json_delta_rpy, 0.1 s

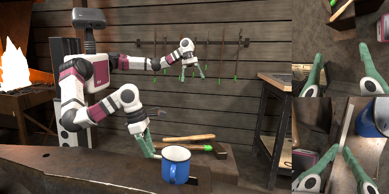R 501 -427 828, 34 0 -94, 0 -100 0, 10. L 615 134 985, 23 -34 -91, -97 -11 -21, 100. Camera 639 -986 1185, -25 93 -27, 97 26 0

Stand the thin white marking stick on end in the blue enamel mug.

{"right": {"position": {"x": -0.1, "y": -1.0, "z": 4.8}, "rotation": {"roll": -0.3, "pitch": 0.0, "yaw": 0.5}, "grip": 0.00}}
